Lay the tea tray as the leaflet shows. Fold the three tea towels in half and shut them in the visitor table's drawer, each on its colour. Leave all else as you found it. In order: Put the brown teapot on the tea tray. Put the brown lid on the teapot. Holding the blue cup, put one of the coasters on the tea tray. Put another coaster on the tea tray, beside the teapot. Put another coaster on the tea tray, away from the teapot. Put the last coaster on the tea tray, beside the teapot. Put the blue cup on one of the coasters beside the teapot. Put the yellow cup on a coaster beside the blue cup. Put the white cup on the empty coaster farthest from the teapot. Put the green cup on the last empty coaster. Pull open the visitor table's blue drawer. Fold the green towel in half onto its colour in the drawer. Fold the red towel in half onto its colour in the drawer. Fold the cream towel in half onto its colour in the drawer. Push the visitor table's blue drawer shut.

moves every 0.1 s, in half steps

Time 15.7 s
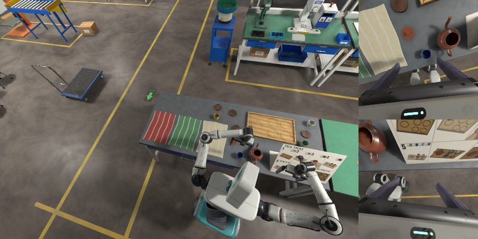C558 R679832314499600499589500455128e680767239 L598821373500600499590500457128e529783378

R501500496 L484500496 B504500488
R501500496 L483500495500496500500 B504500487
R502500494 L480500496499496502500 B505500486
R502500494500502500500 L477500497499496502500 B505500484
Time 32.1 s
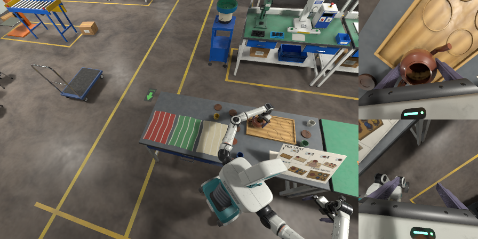C558 R702832259499600500547500412128e660766198 L665859447499600499560500420110e595801422

L500510500
hold
hold
L499498497
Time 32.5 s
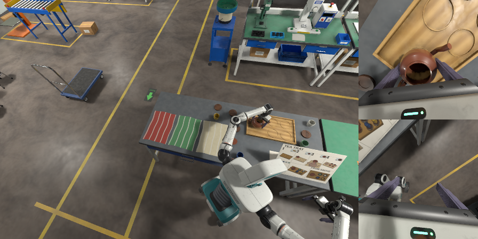C558 R702832259499600500547500412128e660766198 L665860447499600500560500420110e595802422

hold
L500498500
hold
hold
L499500502
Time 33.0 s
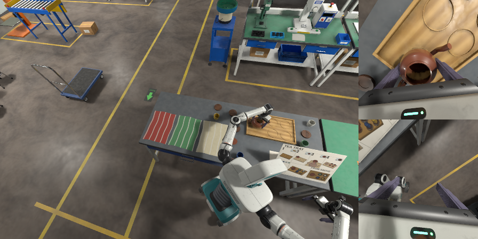C558 R702832259499600500547500412128e660766198 L665860447499600499560500420110e595802422

L499504504
L497506503
L497506501
L497508501
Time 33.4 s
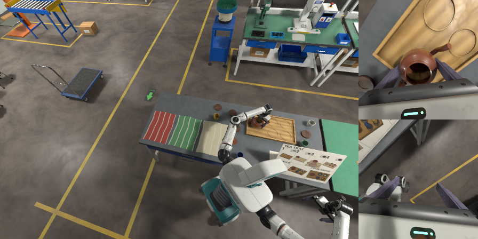C558 R702832259499600500547500412128e660766198 L665861448499600500560500420110e595803422

L500498500
hold
hold
hold
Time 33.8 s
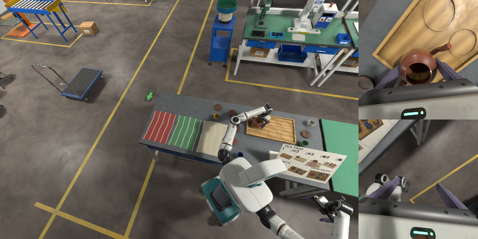C558 R702832259499600500547500412128e660766198 L665861448499600500560500420110e595803422

hold
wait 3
L502496501
L504496501
L506496500
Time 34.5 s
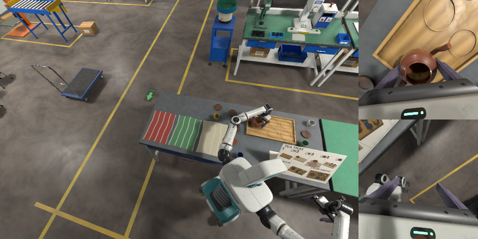C558 R702832259499600500547500412128e660766198 L666861448499600499560500420110e596803422

hold
L503498499
L501500498
L501502498
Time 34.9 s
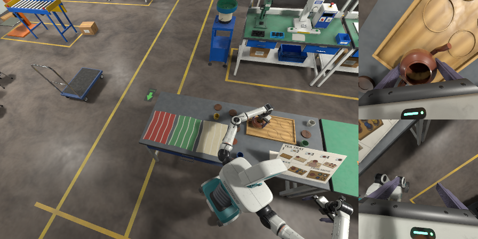C558 R702832259499600500547500412128e660766198 L666861448499600500560500420110e596803421

L500502500
L500502500
L500502500
L500504500
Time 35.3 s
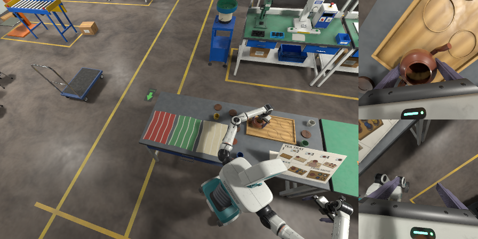C558 R702832259499600500547500412128e660766198 L666862448499600500560500420110e596803422

L500504500
L500504500
hold
L500498500
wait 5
L500498500500500500515
L500502500
hold
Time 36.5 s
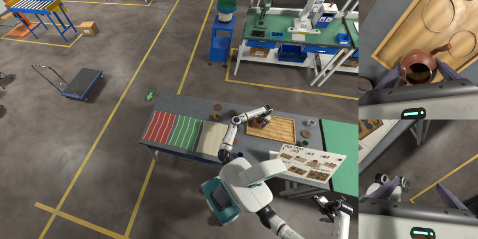C558 R702832259499600500547500412128e660766198 L666862448499600500560500420110e596803422

hold
hold
hold
hold
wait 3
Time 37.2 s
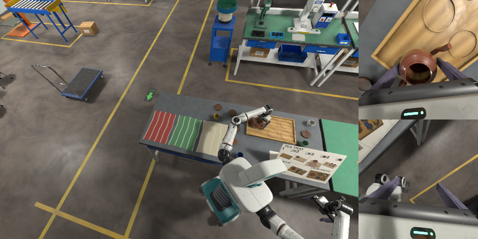C558 R702832259499600500547500412128e660766198 L666862448499600500560500420125e596803422

L500492500
L502482501
L503464499
L500450500
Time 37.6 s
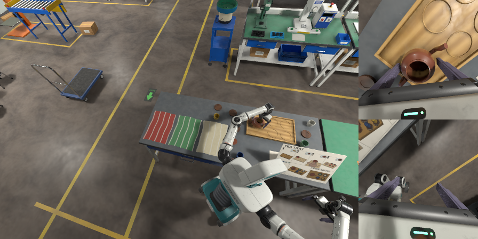C558 R702832259499600500547500412128e660766198 L667856448499600499560500420125e597801421

L497440501
L496438500
L491440496
L484446491499498502491
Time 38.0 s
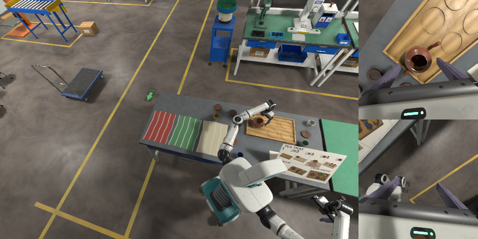C558 R702832259499600500547500412128e660766198 L665843447499600499560500420125e598795419

L469460481500494500500
L452476470500490500479
L436490461500488500500
L429498452497488501488
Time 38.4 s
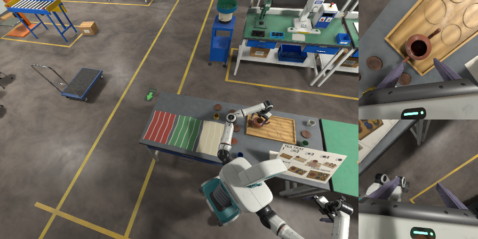C558 R702832259499600500547501412128e660766198 L654838440499600500566500425095e586794424

L424502448497486501500
L424502448497484501489
L423502450497486501500
L422504452497486501489
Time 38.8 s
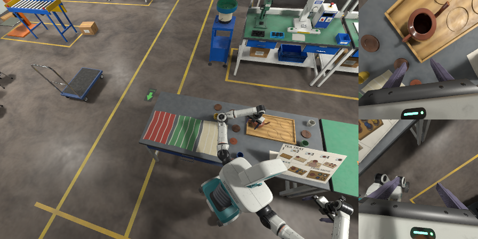C558 R702832259499600500547501412128e660766198 L637839429500600500574500432072e568798428

L423504450497484501500e426508503
L423504445497484501489
L426506447497486501500
L431510453497488501493
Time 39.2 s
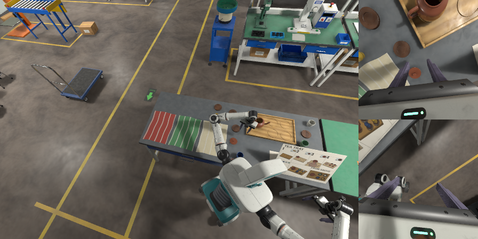C558 R702832259499600500547501412128e660766198 L620840418500600500581500441053e553800428

L436518455497488503500
L440526457497490503497
L448534464499492502500
L457538474499494502496
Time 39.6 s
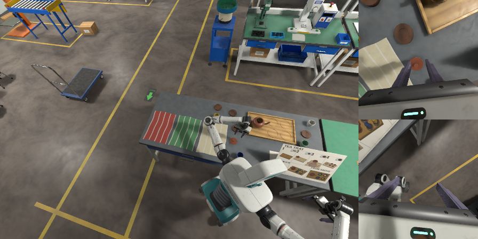C558 R702832259499600500547501412128e660766198 L608846409500600500585500447046e541805426

L463540479497494501500
L468542483
L477538487
L486534492500498500500
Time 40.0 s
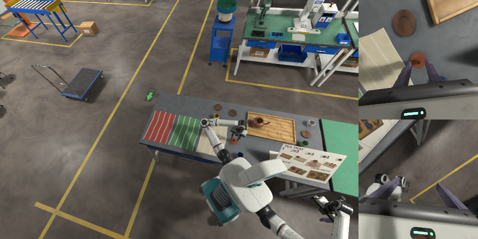C558 R702832259499600500547501412128e660766198 L602855406500600499586500449046e533809424

L493526495
L497516497
hold
L500502500
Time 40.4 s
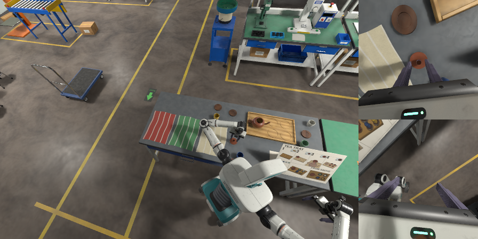C558 R702832259499600500547500412128e660766198 L601858405500600499586500450046e531810423

hold
hold
L500504500
L501510498500500500495
L501518498
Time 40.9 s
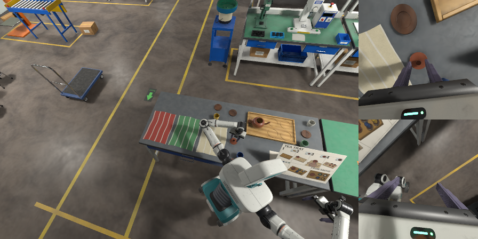C558 R702832259499600500547500412128e660766198 L601859405499600499586500450046e531810423

L500522500500500500490
L501524498
L501524496
L499518497
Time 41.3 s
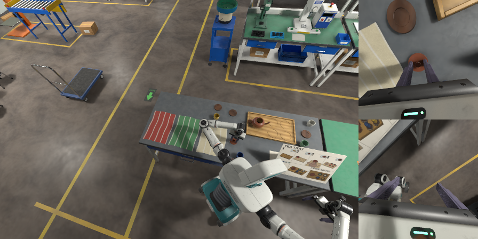C558 R702832259499600500547500412128e660766198 L601865405499600499586500450036e530811422

L498510499
L500504500
hold
hold
L500500500500500500472
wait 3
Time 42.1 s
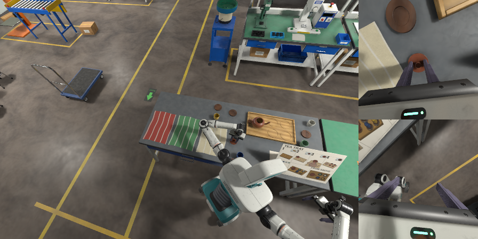C558 R702832259499600500547500412128e660766198 L601865405499600499586500450036e529811422

hold
hold
hold
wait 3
L500492500
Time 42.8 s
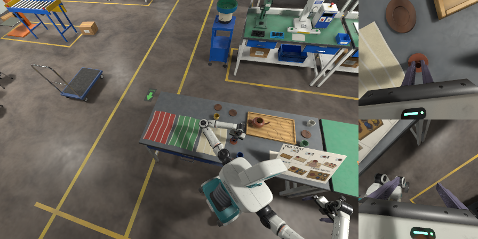C558 R702832259499600500547500412128e660766198 L601865405499600499586500450018e529811422

L502482501
L501468503
L500456504
L506450507
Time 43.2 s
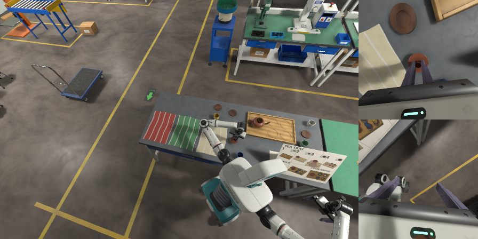C558 R702832259499600500547500412128e660766198 L601859405500600499586500450018e531810423

L515448510
L526448521
L535448531
L543444537e553470513
